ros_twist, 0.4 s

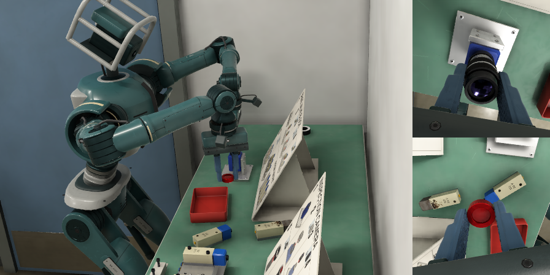R 454 -324 1053, 0 0 -100, -93 -36 0, 31. L 373 125 945, 0 0 -100, 8 -100 0, 35. Base. Camera 784 -1622 1740, -26 88 -40, 97 24 -9

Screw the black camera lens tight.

right_twist: {linear: {x: 0.000, y: 0.000, z: 0.000}, angular: {x: 0.00, y: 0.00, z: 0.00}}
right_gripper: {position: 0.021}
left_twist: {linear: {x: 0.000, y: 0.001, z: 0.000}, angular: {x: 0.00, y: 0.00, z: -1.89}}
left_gripper: {position: 0.026}
cmd_vel: {linear: {x: 0.000, y: 0.000}, angular: {z: 0.000}}
